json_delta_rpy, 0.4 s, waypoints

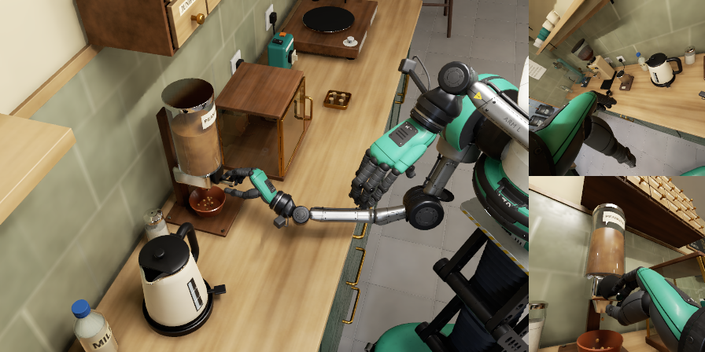R 568 -507 142, 76 -61 -23, -13 -50 86, 10, tips 19 30 125, 22 69 126, 5 42 113, -11 40 109, -21 42 98. L 430 -23 508, 0 0 -100, -100 0 0, 96, tips 15 12 123, 21 -106 124, 4 -106 125, -13 -107 122, -28 -104 102. Camera 876 498 1181, -28 -66 -70, -90 43 -5

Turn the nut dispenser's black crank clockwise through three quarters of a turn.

{"right": {"position": {"x": 10.1, "y": 12.4, "z": 9.5}, "rotation": {"roll": 12.9, "pitch": -13.0, "yaw": -1.5}, "grip": 0.12, "thumb": {"thumb_x": 0.1, "thumb_y": -0.1, "thumb_z": 0.0}, "index": {"index_x": -1.0, "index_y": -3.0, "index_z": 0.0}, "middle": {"middle_x": -1.0, "middle_y": 6.2, "middle_z": 2.8}, "ring": {"ring_x": 0.0, "ring_y": -0.2, "ring_z": -0.1}, "little": {"little_x": 0.0, "little_y": 0.8, "little_z": 0.4}}, "left": {"position": {"x": -0.3, "y": 1.3, "z": 0.1}}}
